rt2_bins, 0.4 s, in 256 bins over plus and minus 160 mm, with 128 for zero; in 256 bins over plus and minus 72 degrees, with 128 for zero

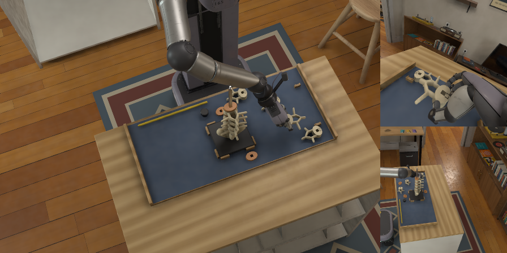R 514 83 855, 3 45 -89, 100 -7 0, 23, tips 16 15 91, 13 64 92, 5 38 53, -8 36 48. Base. Camera 1181 -386 2475, -43 8 -90, 33 94 -7

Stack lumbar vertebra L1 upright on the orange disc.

0 143 99 210 128 128 95 228 128 128 128 128 128 128 128 128 128 128 128 128 128 128 128
